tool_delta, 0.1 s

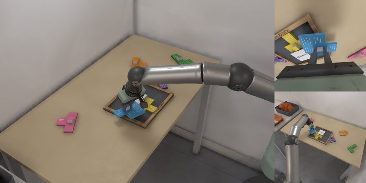R -50 890 994, -21 93 29, -81 0 -59, 21. Base. Camera 965, 0 63 78, 100 1 0

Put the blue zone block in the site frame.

R492494499499500498479 B500500500
